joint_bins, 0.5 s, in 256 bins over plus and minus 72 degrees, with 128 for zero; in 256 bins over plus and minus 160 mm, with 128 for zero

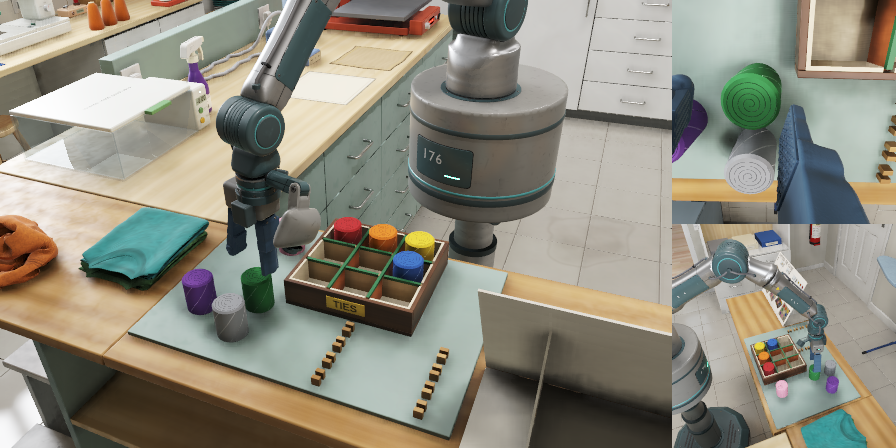R joints -1 55 81 0 44 -3, 677 16 109, 0 0 -100, -8 100 0, 64. Torso joints 355. Base. Camera 1172 685 703, -59 -60 -53, -70 72 -4

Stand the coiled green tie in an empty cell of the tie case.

128 130 127 128 127 128 182 128 128 128 128
